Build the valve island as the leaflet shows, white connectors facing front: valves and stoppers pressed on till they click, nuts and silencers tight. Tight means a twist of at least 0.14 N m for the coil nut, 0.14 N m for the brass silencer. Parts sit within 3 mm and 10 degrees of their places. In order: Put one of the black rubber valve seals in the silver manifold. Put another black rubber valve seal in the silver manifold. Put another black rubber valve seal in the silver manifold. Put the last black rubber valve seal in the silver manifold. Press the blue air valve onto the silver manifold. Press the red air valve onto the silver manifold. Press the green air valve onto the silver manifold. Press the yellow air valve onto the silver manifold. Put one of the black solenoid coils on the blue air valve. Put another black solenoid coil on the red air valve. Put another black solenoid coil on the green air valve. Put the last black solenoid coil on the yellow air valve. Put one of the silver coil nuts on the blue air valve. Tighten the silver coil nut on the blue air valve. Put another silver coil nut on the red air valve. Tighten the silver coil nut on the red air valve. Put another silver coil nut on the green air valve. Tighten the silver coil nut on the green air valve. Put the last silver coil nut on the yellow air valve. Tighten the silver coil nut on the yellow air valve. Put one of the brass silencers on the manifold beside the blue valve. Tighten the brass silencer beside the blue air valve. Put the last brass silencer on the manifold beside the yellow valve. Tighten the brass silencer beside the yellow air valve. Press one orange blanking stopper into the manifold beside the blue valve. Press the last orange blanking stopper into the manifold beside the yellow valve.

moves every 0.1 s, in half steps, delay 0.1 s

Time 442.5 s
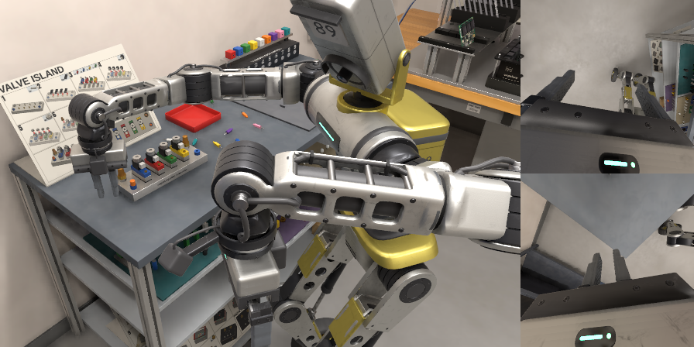C536 R419668462500600500598500521022e469624517 L504625347500600500471500596110e578581349

B447500500
B452500500
B463500500
B477500500
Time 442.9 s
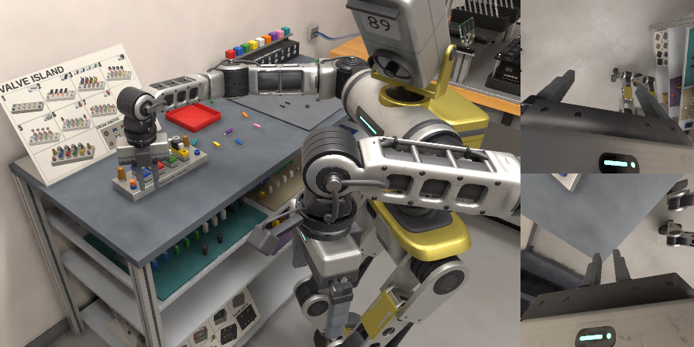C536 R442668469500600500598500521022e489624523 L526625354500600500471500596110e598581355

B492500498
B501500490
B502500475
L496500502 B501500459
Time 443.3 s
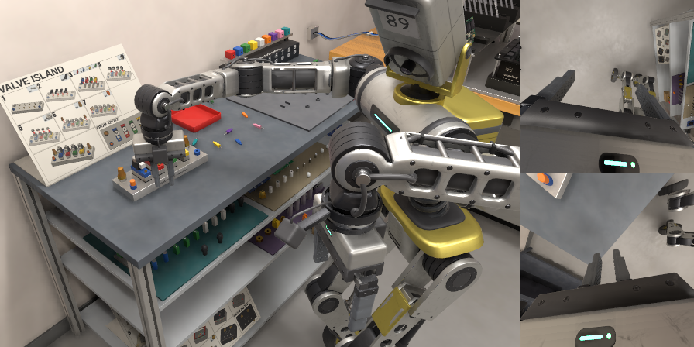C536 R445668472500600500598500520022e492624525 L528625355500600500472500596110e599581355

R502498504 B500500447
R500500504 B499500438
L498500501 B499500433
B500500432
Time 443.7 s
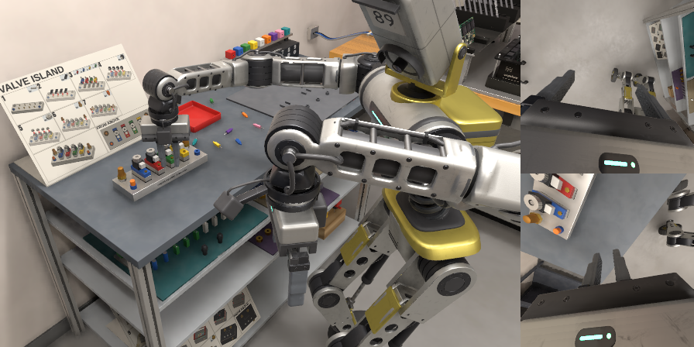C536 R447668499500600500600500502022e504624546 L507625369500600500490500600110e574580357

B500500434
B500500441
B500500451
L502500499 B500500464
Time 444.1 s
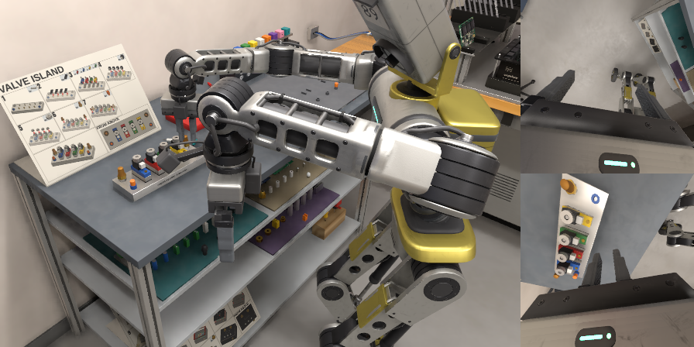C536 R454668527500600500598500483022e519624561 L488625388500600500509500600110e552580362

R499500498 B500500479
R498500496 L501500497
L503500497
L501500497
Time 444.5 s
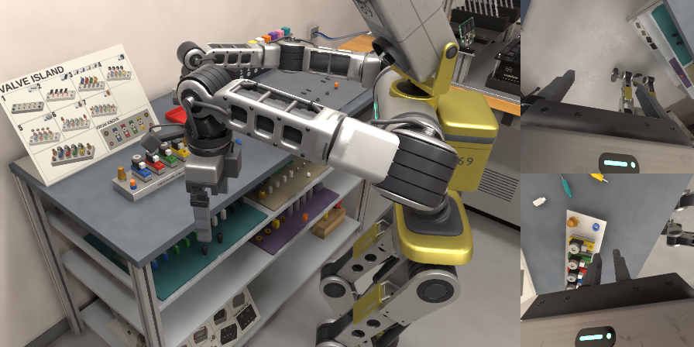C536 R457668534500600500597500477022e522624563 L484625394500600500515500599110e549581364

R500500500
hold
hold
hold
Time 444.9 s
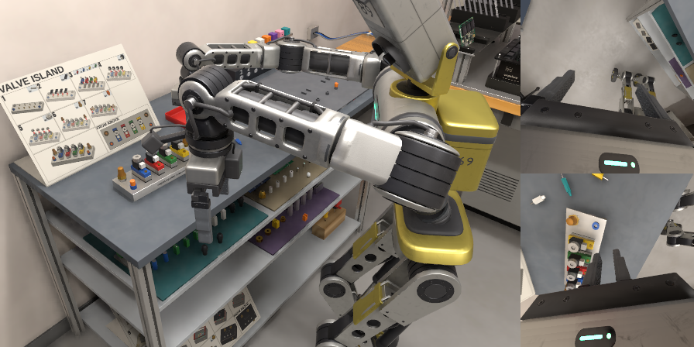C536 R457668534500600500597500477022e522624563 L484625394500600500515500599110e549581364

R513500516500504500506
R529502533500510500500
R550504555500518500500
R565506570500522500500
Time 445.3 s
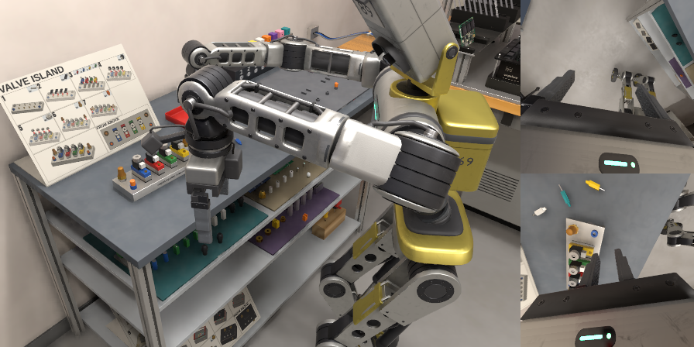C536 R461668539500600500596500472028e524625567 L484625394500600500515500599110e549581364

R573506578500524500500
R573504579499526498500
R573504579499526498500
R572506582499526498500
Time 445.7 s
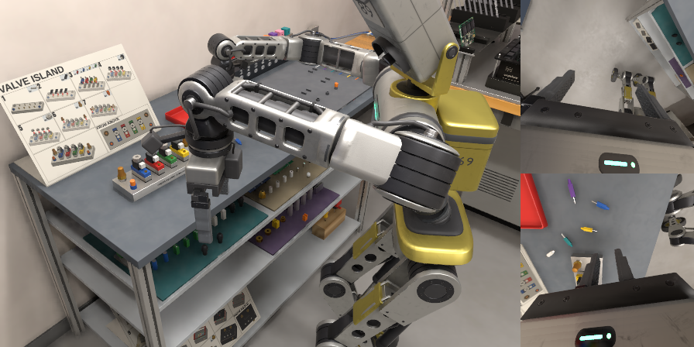C536 R479670558499600500588501452028e543628589 L484625394500600500515500599110e549581364

R573506584499526498500
R573504584500526500500
R574504581500526500500
R573506579499526498500
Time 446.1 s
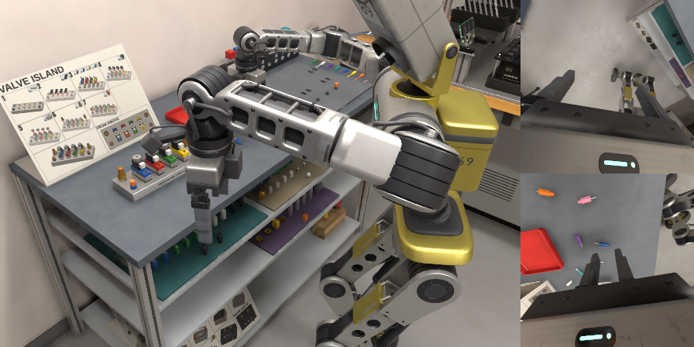C536 R495671577499600500576501435028e563628600 L484625394500600500515500599110e549581364

R573510578499524498500
R573510578502524499500
R571508578502526499500
R569506579499526498500
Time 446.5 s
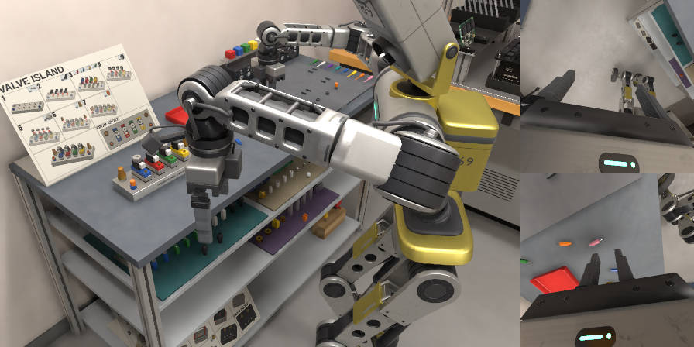C536 R509673592500600500564501423028e577626604 L484625394500600500515500599110e549581364

R570504581500526500500
R573504584500526500500
R573506584500526500500
R572508582500524500500
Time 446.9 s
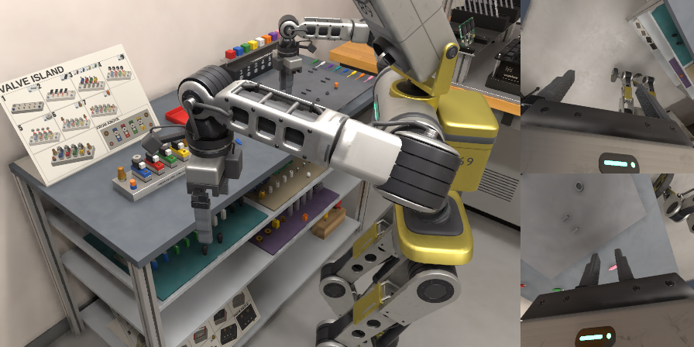C536 R525674611500600500548500412028e595622605 L484625394500600500515500599110e549581364

R570506583500526500500
R570502581500526500500
R570502581502526499500e535492491
R572506582501526497500e527498493
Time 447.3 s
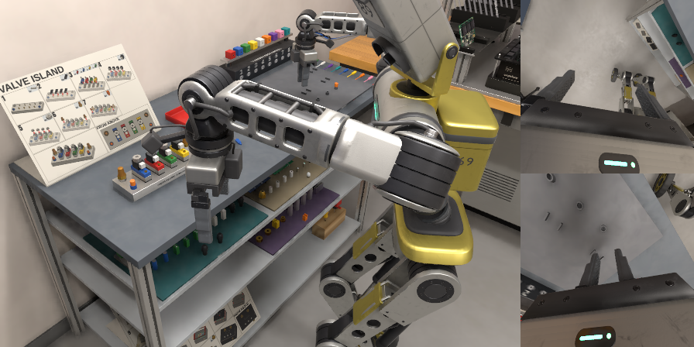C536 R540675629499600500529500404028e606618603 L484625394500600500515500599110e549581364

R570506583500526500500e521496493
R570504581500524500500e510498498
R571506578502524499500
R573506578502526499500
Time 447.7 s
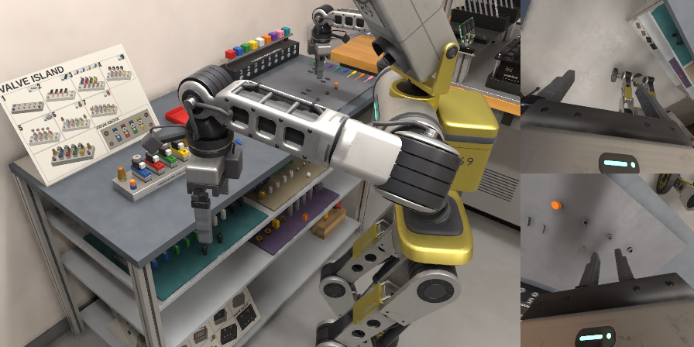C536 R555676648500600500510500401028e611617602 L484625394500600500515500599110e549581364

R576504581500526500500
R573506578500524500500
R557514562502520499500
R539520544502514499500
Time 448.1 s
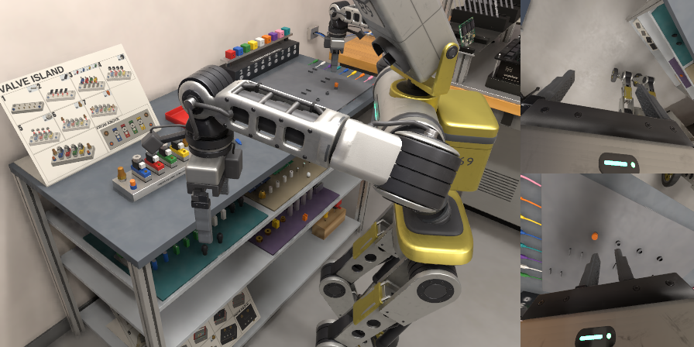C536 R571677665499600499491499400028e608618603 L484625394500600500515500599110e549581364

R518524523502508499500
R505524507
R500516500
hold
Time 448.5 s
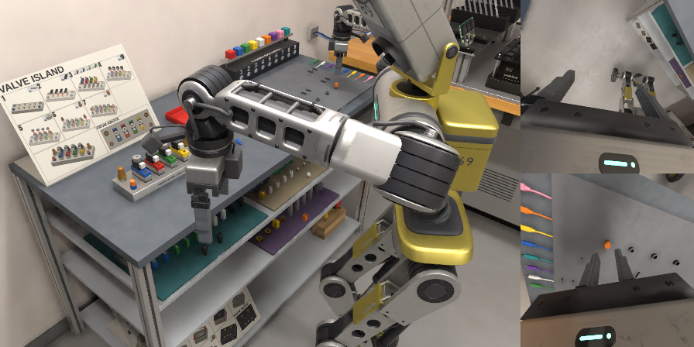C536 R575682669500600500486500401028e604620604 L484625394500600500515500599110e549581364

hold
hold
R500514500
R500530500
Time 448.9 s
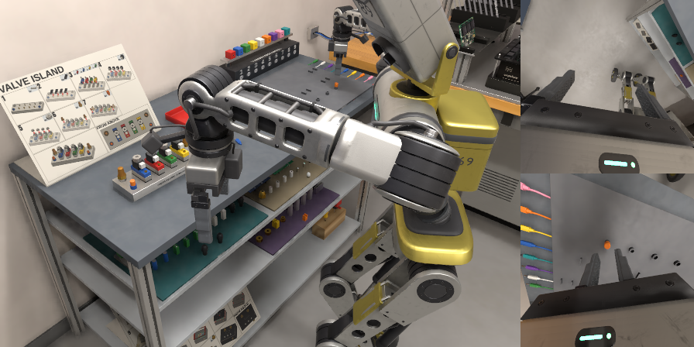C536 R575684669500600500486500401028e604620604 L484625394500600500515500599110e549581364

R498546501
R498554501
R500544500
R500528500
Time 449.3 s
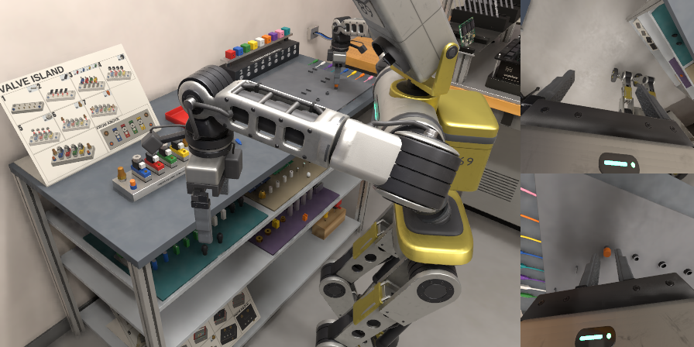C536 R575693669500600500486500401028e602621604 L484625394500600500515500599110e549581364

R501514502
R500504500
hold
hold
